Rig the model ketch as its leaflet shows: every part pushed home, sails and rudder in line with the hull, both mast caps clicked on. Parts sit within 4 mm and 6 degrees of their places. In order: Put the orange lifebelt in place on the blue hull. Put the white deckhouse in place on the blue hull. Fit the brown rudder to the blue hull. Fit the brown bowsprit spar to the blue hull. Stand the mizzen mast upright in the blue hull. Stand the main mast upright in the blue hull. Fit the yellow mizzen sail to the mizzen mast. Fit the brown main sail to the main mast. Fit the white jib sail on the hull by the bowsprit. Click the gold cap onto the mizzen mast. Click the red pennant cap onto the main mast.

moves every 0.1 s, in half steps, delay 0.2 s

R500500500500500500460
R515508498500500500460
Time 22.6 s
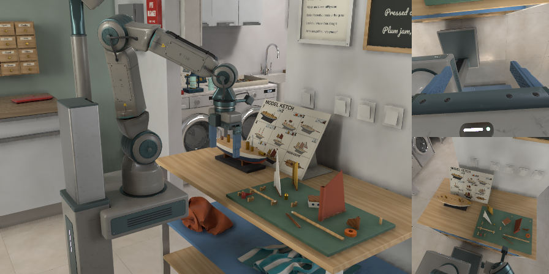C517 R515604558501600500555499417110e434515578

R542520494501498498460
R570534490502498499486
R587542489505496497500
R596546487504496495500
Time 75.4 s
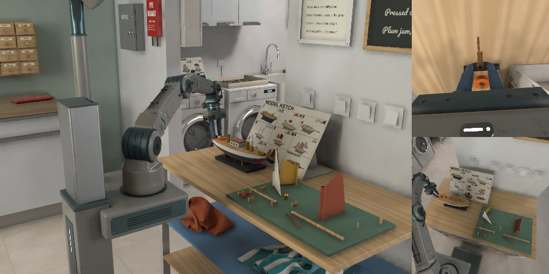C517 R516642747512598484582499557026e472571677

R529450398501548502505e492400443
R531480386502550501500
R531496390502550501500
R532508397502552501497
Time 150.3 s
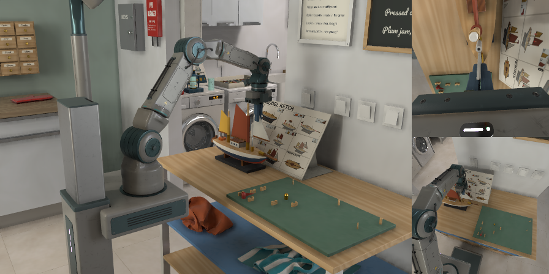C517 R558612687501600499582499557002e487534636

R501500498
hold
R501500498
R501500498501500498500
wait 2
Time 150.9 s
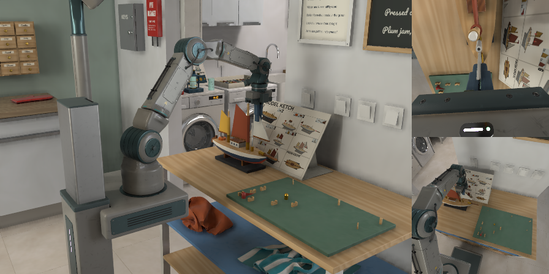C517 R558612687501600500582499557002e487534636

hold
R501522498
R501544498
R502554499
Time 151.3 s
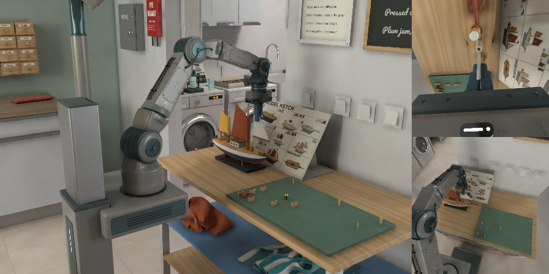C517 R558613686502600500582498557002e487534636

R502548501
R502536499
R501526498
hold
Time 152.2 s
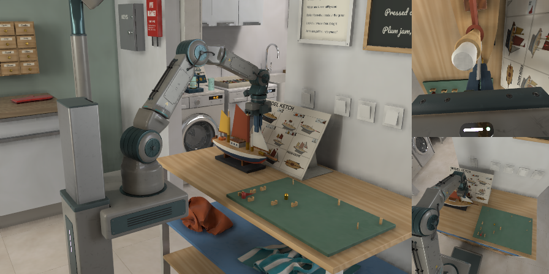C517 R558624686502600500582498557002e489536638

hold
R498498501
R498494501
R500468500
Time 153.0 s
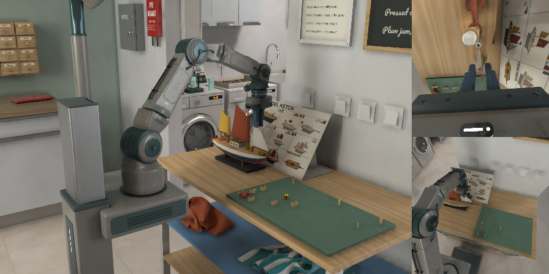C517 R558616686502600500582498557017e488535637

R522526408500502500519
R525552397e505490470
R525556397
R525558397
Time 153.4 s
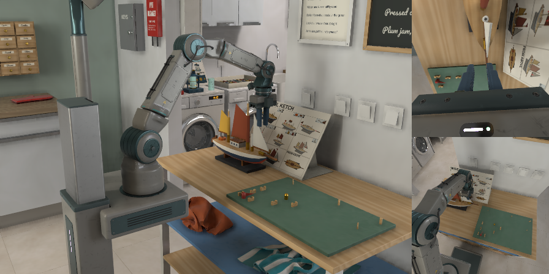C517 R562617668502600500583498556036e487530628

R525558397
R525558397500502500500
R525556399
R527556399500502500500
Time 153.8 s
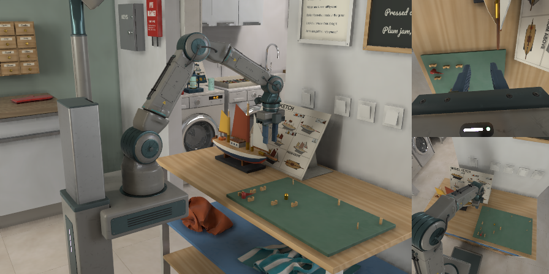C517 R566627650502600500583498556036e490530624

R525558397
R525558399500502500500
R524556401
R524552409
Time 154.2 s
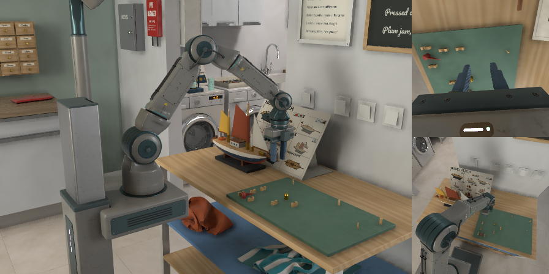C517 R571639629501600500583499555036e496531618

R520546420
R517536436e529518482
R511526451500502500500e521514487
R507514471
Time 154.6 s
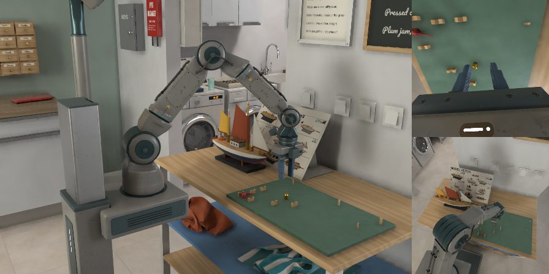C517 R575649611501600500584499555036e504535611

hold
hold
hold
hold
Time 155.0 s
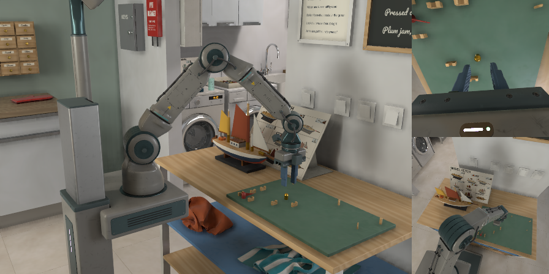C517 R577652606501600500584499554036e507537609

hold
R499500502
hold
hold
hold
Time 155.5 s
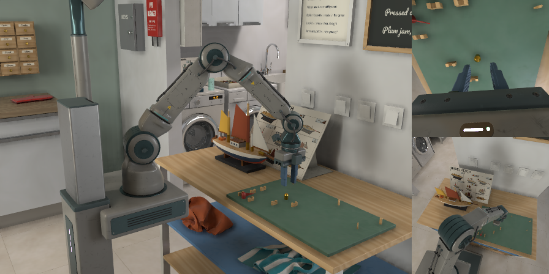C517 R577652606501600500584499554036e507537609

R498522499
R496544499
R497558497
R497552497498498499500
R495544496
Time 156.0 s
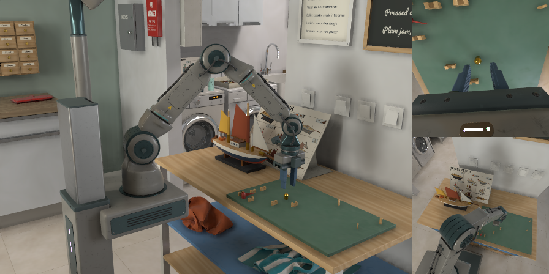C517 R576657606501600500584499554036e510540609

R496532499
R498518499
hold
hold
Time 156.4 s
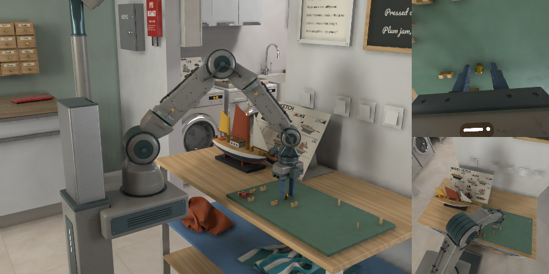C517 R575665606501600499583499555036e513543610

hold
hold
R500500500500500500464
hold
hold
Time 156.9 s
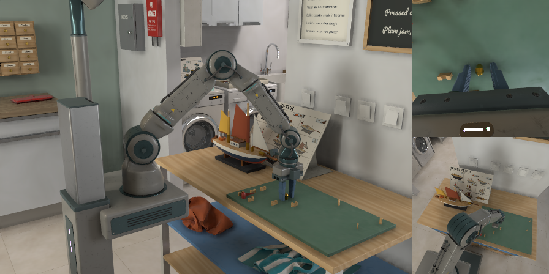C517 R575666606502600499583499555036e513543610

hold
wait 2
R500468500
R497438503
R477422528
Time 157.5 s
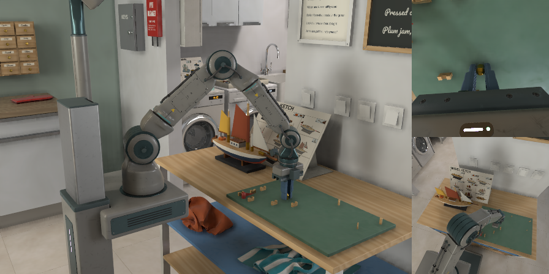C517 R575666606501600499583499555015e512542609

R456430556
R441436576e431454535
R438440581
R435444583499500502500
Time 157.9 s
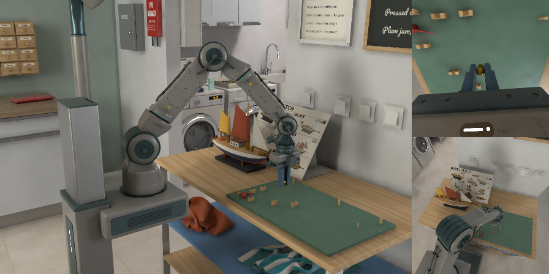C517 R570651613502600499583499555015e500533613

R436444581498498501500
R436444581
R437444583
R441444584
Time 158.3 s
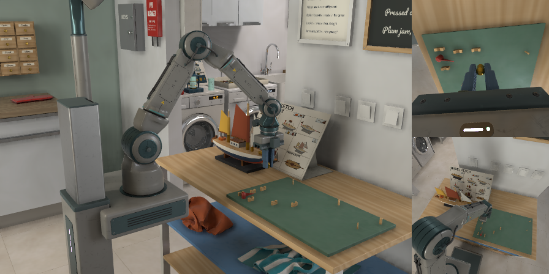C517 R559641628502600499583499555015e489527616

R444444587
R448444589
R451444592498498499500
R457444593
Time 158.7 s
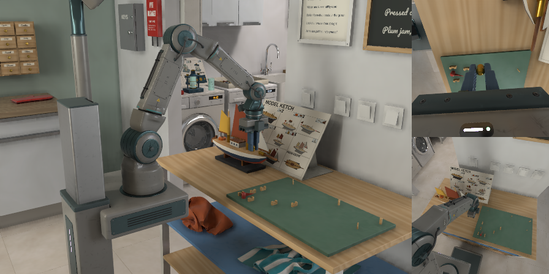C517 R545628648502600499583499556015e475521618

R462444597
R468446599499500502500
R473448603e492510539
R479448604
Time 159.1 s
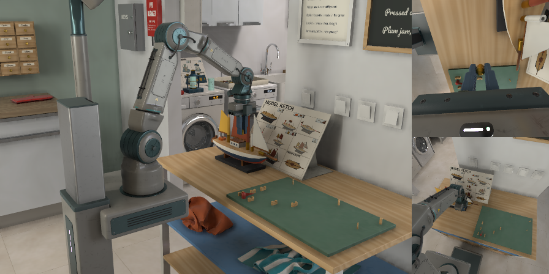C517 R537616667502600498583499556015e471521621

R480448605
R483450604
R485450604500498500500
R486452607
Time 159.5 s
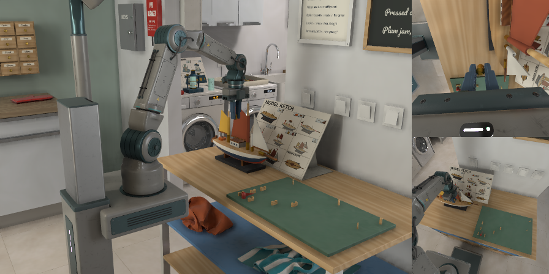C517 R533606688502600498583500556015e471524631

R486454609
R486464609500500500500
R486478607
R488508593
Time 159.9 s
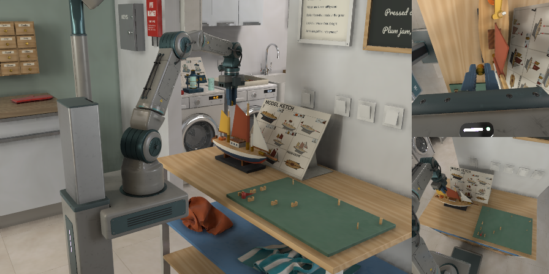C517 R530597707502600497582500557015e474530640

R490534572
R495548543
R499548518
R501532502
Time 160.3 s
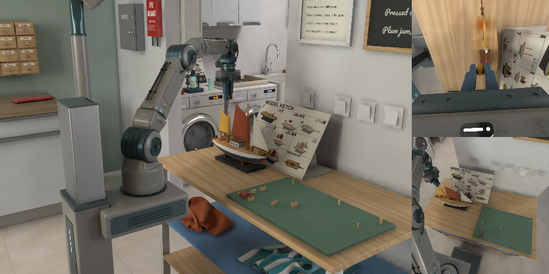C517 R527597726502600497582500557015e478542654

hold
hold
hold
R502500501
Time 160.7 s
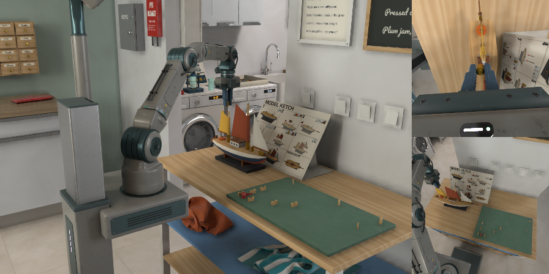C517 R527604728502600497582500557015e478544656

R503502503
R505504504501500498500
R507504504
R505504504
R504508501
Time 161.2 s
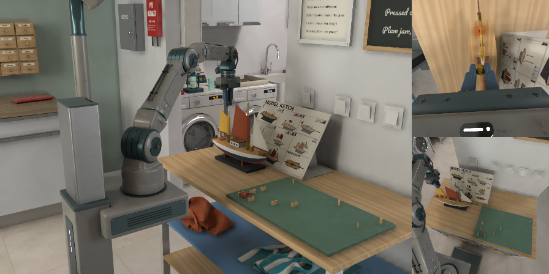C517 R528604729502600497582500557015e479545656

R502510501
R500510500
R500512500
R500512500
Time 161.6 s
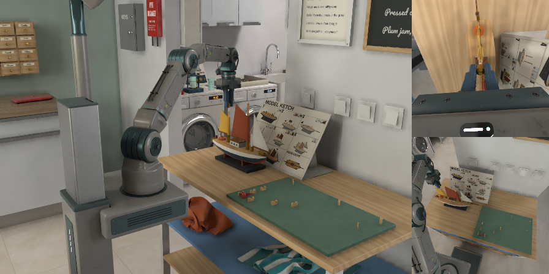C517 R529606730503600497582499557015e479545657

R501512498
R501510498
R500510500
R500508500
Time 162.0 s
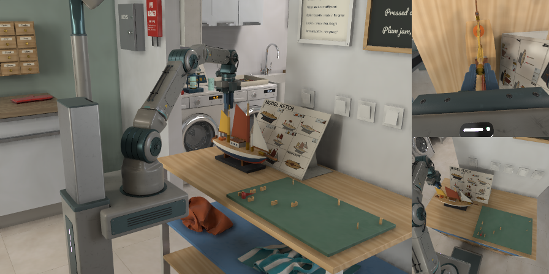C517 R529609729503600497582499557015e479545657

R500510500
R500508500
R500512500
R500516500
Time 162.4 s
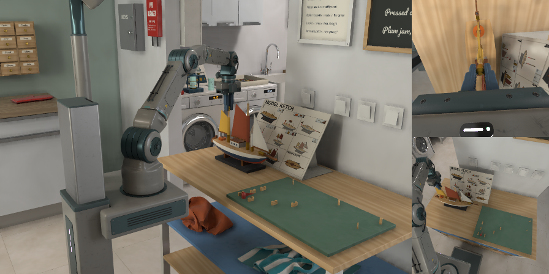C517 R529610729503600498582499557015e479545657

R501516498
hold
R502516501
hold
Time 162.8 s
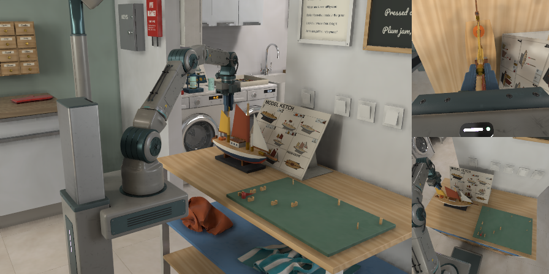C517 R528610729503600498582499557015e479545657

hold
R502508501
R502502501500500500515
hold
R500500500500500500500
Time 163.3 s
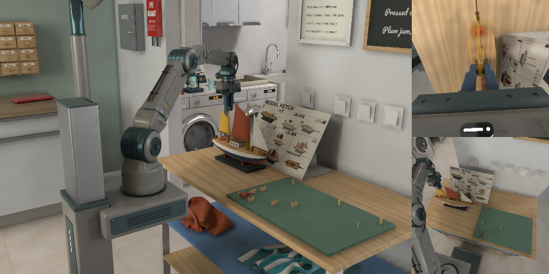C517 R529610729503600498582499557023e479545657

hold
R500494500
R500472500
R499442496500502500500
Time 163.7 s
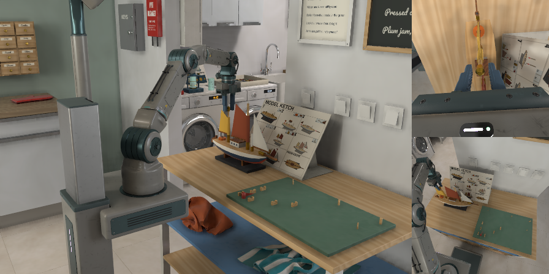C517 R529610729503600498582499557030e479545657

R497422474500510500500
R497424449500518500500
R495454419500526500500e468436442
R495490400500530500493e459430429
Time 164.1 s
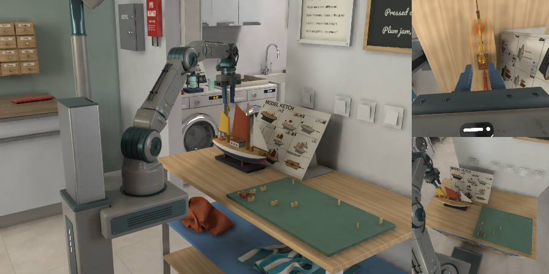C517 R528597725503600498586499552030e478541652

R493518393500532500500
R495530394500534500500
R496538396500538500500
R496542398500538500500
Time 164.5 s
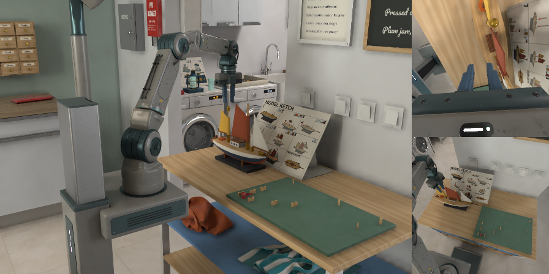C517 R527598704502600498595499532023e470528638

R496542403500538500500
R498540405500538500500
R499540408500540500500
R500540410500540500500
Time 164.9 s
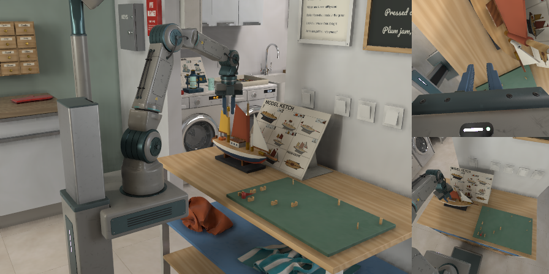C517 R526606687502600499600498508023e466522628

R504540411500538500500
R506540412500538500500
R508542412500538500500
R510542411500538500500
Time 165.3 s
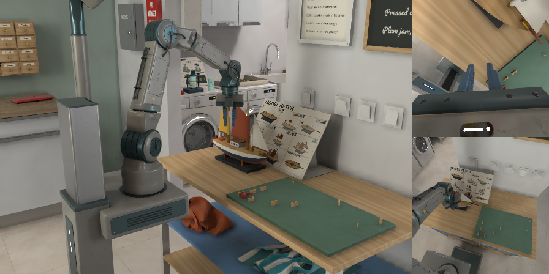C517 R527614668501600499598498481023e463518620

R514544412502538501500
R517544411502538501500
R517546409500538500500
R520548408500538500500
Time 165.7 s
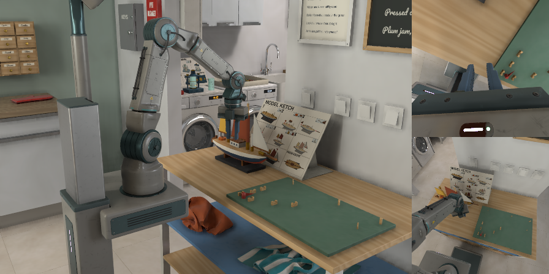C517 R529623650501600500589499455023e463517614

R522552406500538500500
R524554407500538500500
R526556410501534498500e538512514
R524558413501530498500e543516515
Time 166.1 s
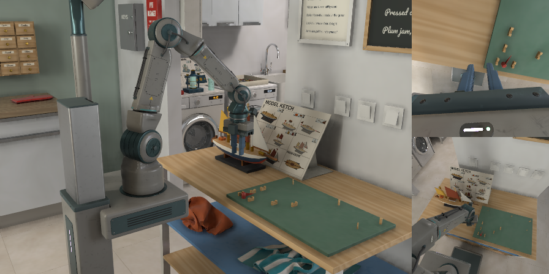C517 R533634629501600500572500431023e468518612

R521558425500526500500
R517556438500522500500
R511550457500514500500
R506542475501508498500
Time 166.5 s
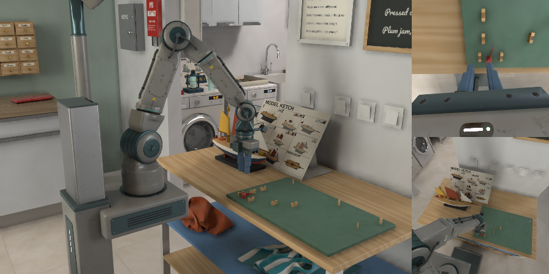C517 R537644614501600500559500419023e475520615

R504526489
hold
hold
hold
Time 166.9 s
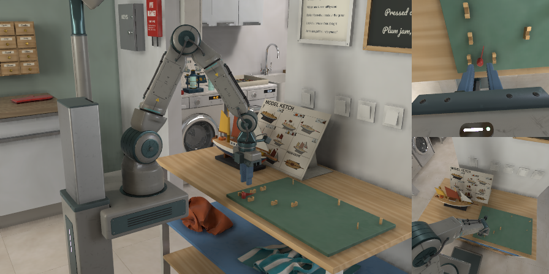C517 R538652609502600500555499416023e483524616

hold
R496524499499498502500
R491548495498498501500
R491554495
R494540494
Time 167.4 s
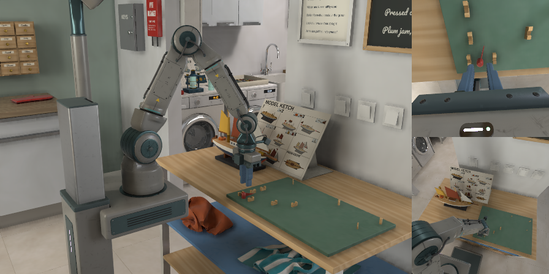C517 R538656609501600500555499417023e486525617

R495522496
hold
hold
hold
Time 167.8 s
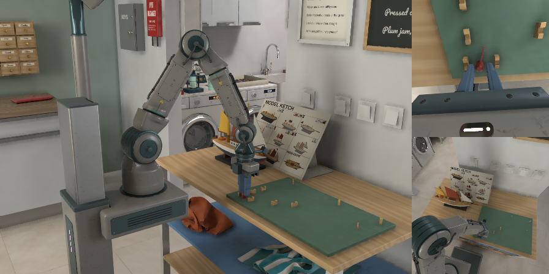C517 R537662608501600499555499417023e490528617

R500512500
R500524500
R500522500
hold
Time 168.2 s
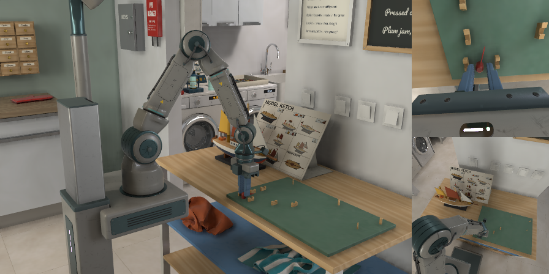C517 R536663608501600499555499417023e491528617

hold
hold
hold
R500500500499498502477
hold
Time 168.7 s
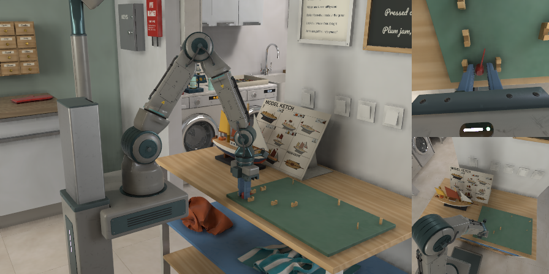C517 R537665608501600499555499417023e493529617

R500500500500500500500
hold
hold
hold
